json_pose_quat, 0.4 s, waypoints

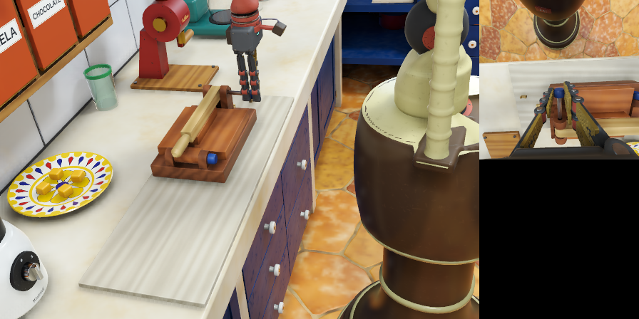R 438 99 118, 1 0 -100, -20 98 0, 22. Camera -206 1177 800, 45 -68 -58, -87 -48 -11
{"arm": {"position": [0.438, 0.099, 0.118], "rotation": [0.003, -0.103, 0.995, 0.001], "gripper": 0.022}}

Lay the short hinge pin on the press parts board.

{"arm": {"position": [0.427, 0.097, 0.119], "gripper": 0.000}}
